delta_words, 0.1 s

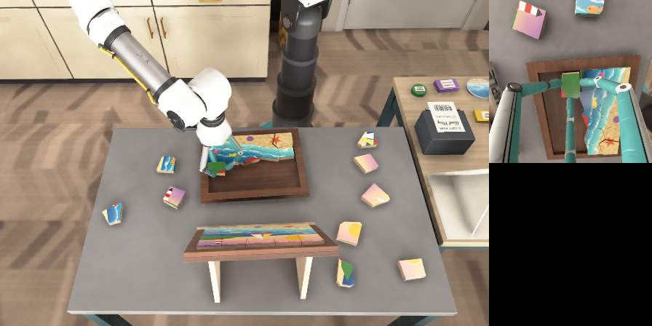R -86 867 575, 0 100 0, 51 0 86, 36, tips 0 -24 199, 22 13 199, -20 11 199. Base. Camera 1734, -1 83 56, 100 2 0

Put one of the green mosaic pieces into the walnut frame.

R left 1 down 6 tipaway 0 close 15t500505499i494495498m505497499 B500500500
